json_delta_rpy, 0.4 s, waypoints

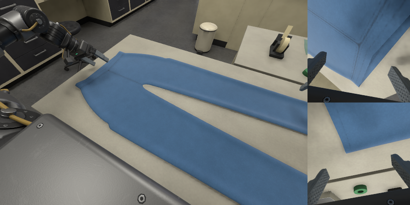R 748 -339 91, 42 0 -91, 0 100 0, 110. L 501 580 58, 49 -39 -78, -6 88 -47, 110. Base. Head 30 52. Camera 115 38 494, 53 31 -79, 50 -87 0

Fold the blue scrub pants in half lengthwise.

{"right": {"position": {"x": 0.2, "y": -0.4, "z": -0.4}}, "left": {"position": {"x": 115.4, "y": -55.5, "z": -4.9}, "rotation": {"roll": 9.2, "pitch": -0.8, "yaw": -8.1}}}
